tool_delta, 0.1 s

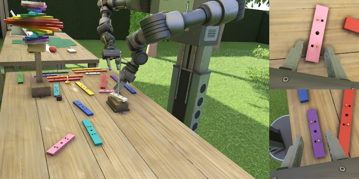R -97 363 1289, 29 74 -60, -90 0 -43, 42. L -59 408 1045, -49 86 -10, -19 1 98, 42. Base. Camera 427, 3 36 93, 100 -9 0

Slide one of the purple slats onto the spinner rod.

R500500500 L500500500500500500460 B500500500
